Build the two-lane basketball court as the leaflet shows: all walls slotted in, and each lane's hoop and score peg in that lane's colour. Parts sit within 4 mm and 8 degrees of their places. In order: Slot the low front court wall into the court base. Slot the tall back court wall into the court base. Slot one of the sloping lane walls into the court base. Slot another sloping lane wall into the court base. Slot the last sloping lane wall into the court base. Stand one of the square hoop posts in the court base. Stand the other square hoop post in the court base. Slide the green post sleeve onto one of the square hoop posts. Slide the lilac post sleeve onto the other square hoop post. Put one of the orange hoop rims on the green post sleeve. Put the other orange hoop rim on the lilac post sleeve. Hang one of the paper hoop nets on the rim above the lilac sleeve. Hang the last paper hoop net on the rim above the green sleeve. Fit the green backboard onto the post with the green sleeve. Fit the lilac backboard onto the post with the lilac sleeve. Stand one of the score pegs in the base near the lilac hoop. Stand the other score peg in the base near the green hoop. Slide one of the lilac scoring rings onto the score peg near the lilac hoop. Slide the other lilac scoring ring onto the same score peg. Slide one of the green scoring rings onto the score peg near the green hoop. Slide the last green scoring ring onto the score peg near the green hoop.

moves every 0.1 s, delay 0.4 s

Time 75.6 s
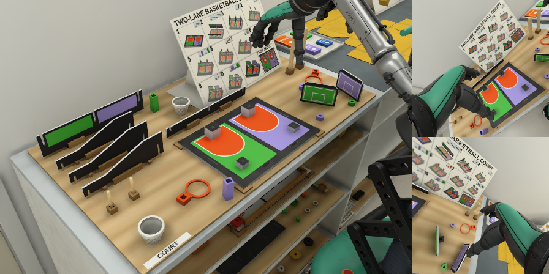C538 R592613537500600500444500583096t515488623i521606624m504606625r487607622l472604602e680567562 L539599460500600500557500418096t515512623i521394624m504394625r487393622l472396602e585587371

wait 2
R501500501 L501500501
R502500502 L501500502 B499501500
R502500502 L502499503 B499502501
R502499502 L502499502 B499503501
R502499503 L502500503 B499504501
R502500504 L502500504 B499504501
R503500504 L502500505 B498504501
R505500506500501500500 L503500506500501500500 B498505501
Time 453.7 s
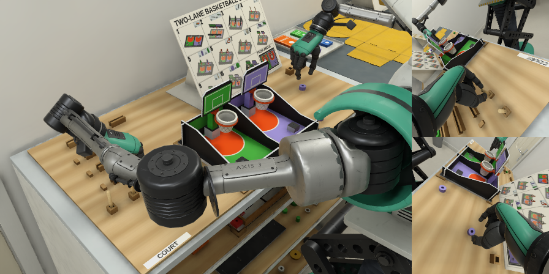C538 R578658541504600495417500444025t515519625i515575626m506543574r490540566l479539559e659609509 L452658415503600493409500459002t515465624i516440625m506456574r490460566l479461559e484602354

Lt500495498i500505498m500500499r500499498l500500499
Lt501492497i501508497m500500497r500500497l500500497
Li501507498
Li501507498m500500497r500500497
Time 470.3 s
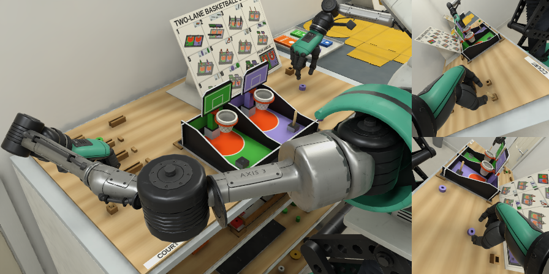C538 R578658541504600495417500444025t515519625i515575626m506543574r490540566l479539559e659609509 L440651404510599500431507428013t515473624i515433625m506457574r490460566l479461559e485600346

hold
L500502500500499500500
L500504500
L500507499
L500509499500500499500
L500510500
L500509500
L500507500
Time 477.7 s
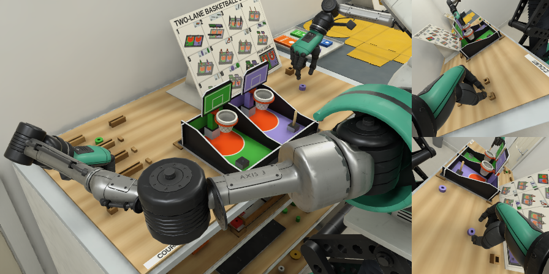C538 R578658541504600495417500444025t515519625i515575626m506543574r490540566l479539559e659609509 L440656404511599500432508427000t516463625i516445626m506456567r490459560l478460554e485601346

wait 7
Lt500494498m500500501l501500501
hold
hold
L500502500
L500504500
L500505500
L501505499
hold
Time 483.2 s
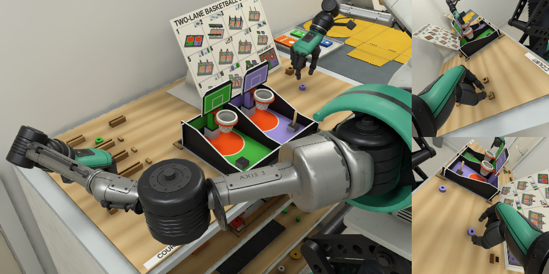C538 R578659541504600495417500444025t515519625i515575626m506543574r490540566l479539559e659609509 L440658404511599500432508427000t515463624i516444626m506457572r490460564l479461558e485602346

Ll500499498
Lr500499499
hold
hold
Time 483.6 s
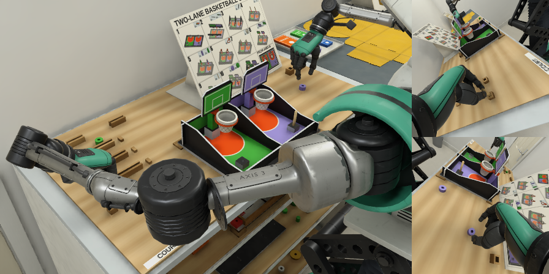C538 R578658541504600495417500444025t515519625i515575626m506543574r490540566l479539559e659609509 L440658404511599500432508427000t515462625i516444626m506456567r490460560l478460555e485602346

hold
Lt500497499i500504499
Lt500499500i500501500
Lt500501500i500499500
Lt500502500i500498500
Lt500502500i500498500
Lt500503500i500497500
Lt500505499i499495499m500500502r500500502l500500502
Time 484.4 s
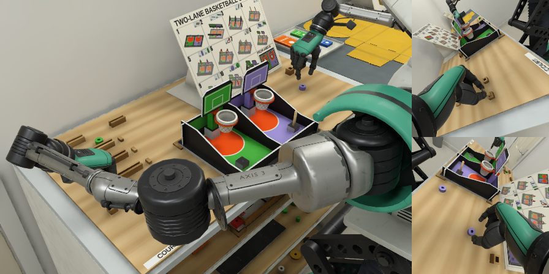C538 R578658541504600495417500444025t515519625i515575626m506543574r490540566l479539559e659609509 L440658404511599500432508427000t515463625i516443626m506456567r490459560l478459553e485602346

Lm500501504r500500503
Lr500500503
Lt500501500m500501503r499500503l500500502
Lm500500502
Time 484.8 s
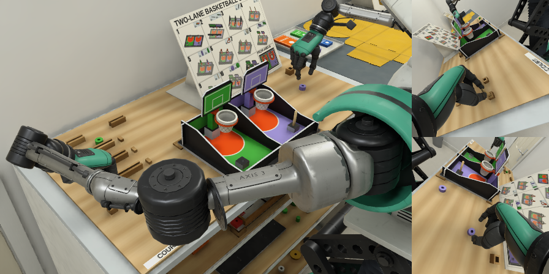C538 R578658541504600495417500444025t515519625i515575626m506543574r490540566l479539559e659609509 L440658404511599500432508427003t515466625i516440626m506456567r490459560l478459554e485602346

Lm500500502r500500502
Lm500499502r500500502l500500501
L502499499i500501500
Lr500501501
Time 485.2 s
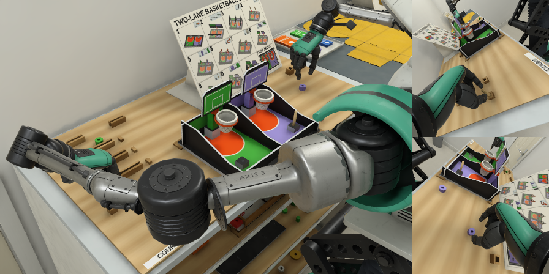C538 R578658541504600495417500444025t515519625i515575626m506543574r490540566l479539559e659609509 L440658404511599500432508427006t515469624i515437625m507458572r490459564l478459556e485602346

Lm500500501l500501501
L500500499
Ll501502502
hold
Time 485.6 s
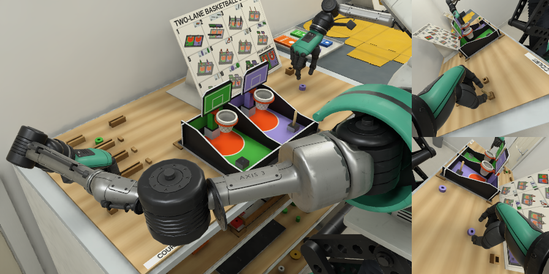C538 R578658541504600495417500444025t515519625i515575626m506543574r490540566l479539559e659609509 L441658404511599500432508427007t515469624i515438625m507457573r490459566l478459557e485602346

hold
L500499499
L500499498
hold
L501500499
hold
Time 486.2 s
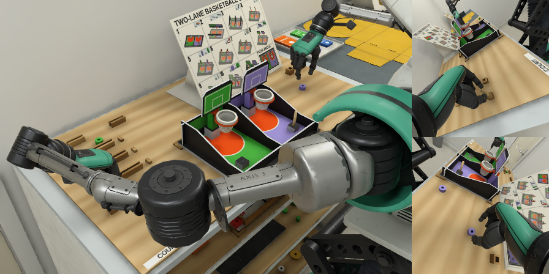C538 R578658541504600495417500444025t515519625i515575626m506543574r490540566l479539559e659609509 L441658404511599500432508427006t515469624i515438625m507457574r490460566l479461560e485602346

hold
hold
Lt500495500i500505500
hold
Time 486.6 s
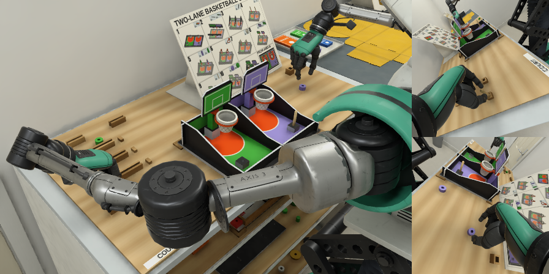C538 R578658541504600495417500444025t515519625i515575626m506543574r490540566l479539559e659609509 L441658403511599500432508427006t515469624i515438625m507457574r490460566l479461560e486602345

Li501505500
Lt500496500i501505500
Lt500496500i501505500
Lt500496500i500505500
Lt500497499i500504498m500500499r500500499
Lt501496498i501505497m500500497r500500497l500499498
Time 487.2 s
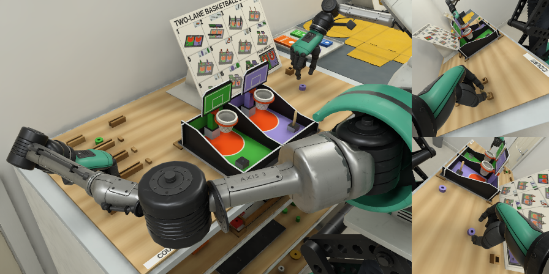C538 R578658541504600495417500444025t515519625i515575626m506543574r490540566l479539559e659609509 L441658403511599500432508427000t515464624i516443626m507457574r490460566l479461560e486602345

Lt501492498i501508498l501500497
Lt501494499i501505499m500500497r500500497
Lm500500497r500499498l500500498
Lr500499498
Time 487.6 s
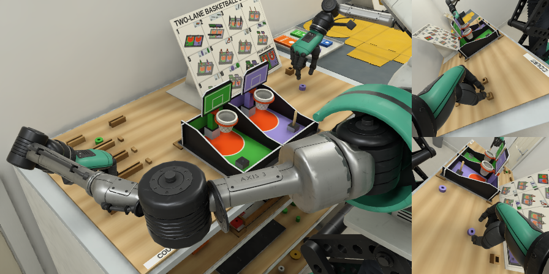C538 R578658541504600495417500444025t515519625i515575626m506543574r490540566l479539559e659609509 L441658403511599500432508427000t515462624i517447625m507457573r490460565l479461559e486602345

Lt500495499i500501500r500499499l500499499
Lm500500501r500500501l500500501
Lt500495499m500500503r500500502
Lt500494499i500503499
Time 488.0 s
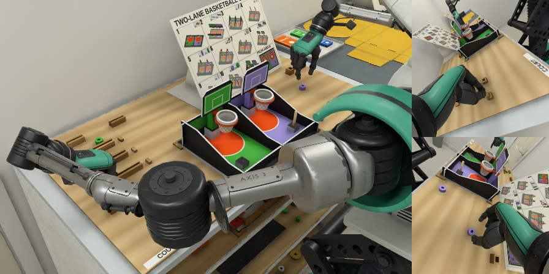C538 R578658541504600495417500444025t515519625i515575626m506543574r490540566l479539559e659609509 L441658403511599500432508427000t515461625i517451625m507457569r490459562l479461556e486602345

Lm500499500
Lr500500499
hold
Li500503499
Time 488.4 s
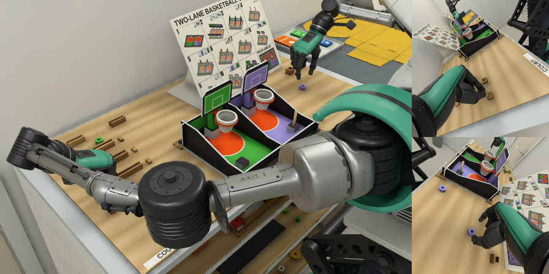C538 R578658541504600495417500444025t515519625i515575626m506543574r490540566l479539559e659609509 L441658403511599500432508427000t515459625i517450625m507457572r490459563l478461557e486602345

Lt500497499i500501500m500501501r500500501
Lt500503500i499495501m500501502r500500502l500500501
Lt500510500i498488501m500500503l500500502
Lt500512500i498486500m500500503r500500502
Li499490499r500500502
Ll501500501
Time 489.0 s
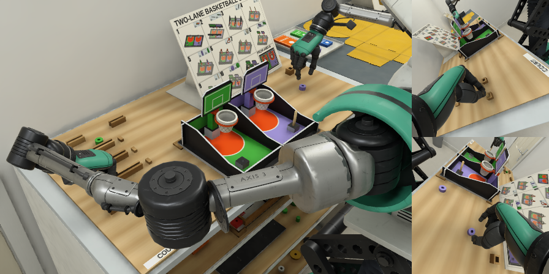C538 R578658541504600495417500444025t515519625i515575626m506543574r490540566l479539559e659609509 L441658403511599500432508427000t515459625i516448626m507457571r490459563l478461557e486602345

hold
hold
hold
hold
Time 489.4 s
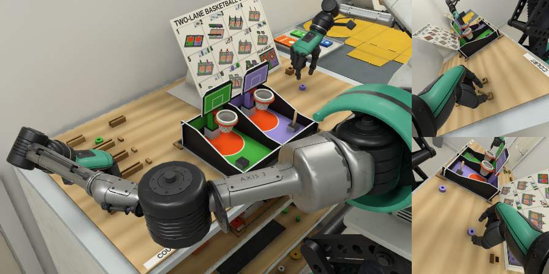C538 R578658541504600495417500444025t515519625i515575626m506543574r490540566l479539559e659609509 L441658403511599500432508427009t515471625i515436625m507457574r490459566l478461559e486602345

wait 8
L498500501
L497500502
L497500503
L497500503
hold
hold
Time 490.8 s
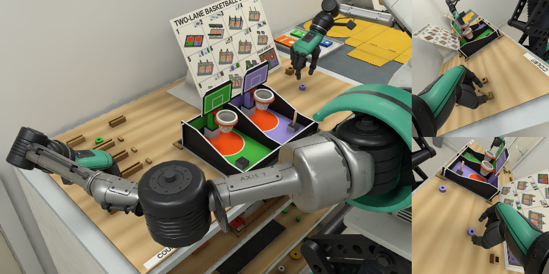C538 R578658541504600495417500444025t515519625i515575626m506543574r490540566l479539559e659609509 L440658404511599500432508427010t515471625i515435625m507457574r490459566l479461560e485602346

hold
hold
hold
hold
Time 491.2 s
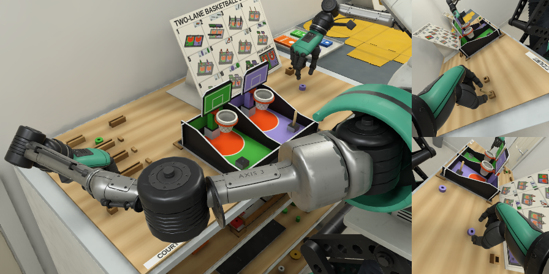C538 R578658541504600495417500444025t515519625i515575626m506543574r490540566l479539559e659609509 L439658405511599500432508427010t515471625i515435625m507457574r490459566l479461560e485602348

hold
Lt500492499i500504500
hold
Li500504500
Lt500497500i500505500
hold
Lt500499499i500503499
Lt501493498i501507498m500500497r500500497l500500498
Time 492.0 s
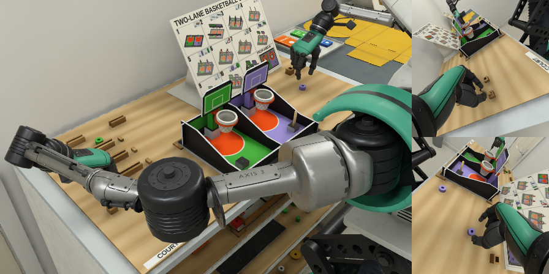C538 R578658541504600495417500444025t515519625i515575626m506543574r490540566l479539559e659609509 L439658405511599500432508427001t515464624i515439625m507457574r490459566l479461560e485602348

hold
Lm500500497r500500497l500500497
Lm500500497r500500497l501500497
Lm500500497r500500497
